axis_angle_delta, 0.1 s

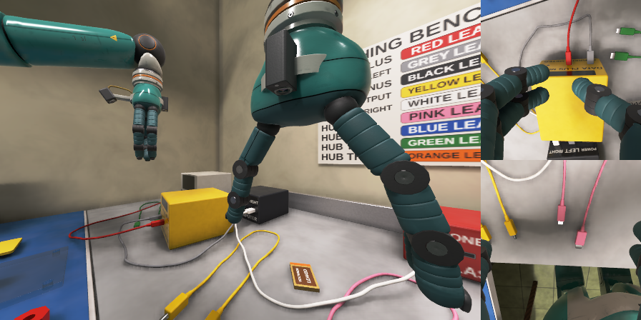R 309 91 129, 0 0 -100, -5 -100 0, 126, tips 0 -73 146, 12 71 147, -12 72 147. L 336 427 199, -5 -7 -100, 46 88 -9, 20, tips 0 19 145, 12 -18 146, -12 -18 146. Base. Head 36 0. Camera 171 53 184, 81 59 0, 59 -81 0

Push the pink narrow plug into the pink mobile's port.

right position: 0.0 0.0 -0.1; gripper: 12.1; thumb: 0.0 0.6 -0.1; index: 0.0 -0.7 0.0; middle: 0.0 -0.7 0.0
left gripper: 2.0; thumb: 0.0 0.1 0.0; index: 0.0 0.0 0.0; middle: 0.0 0.0 0.0
head: -0.1 0.0
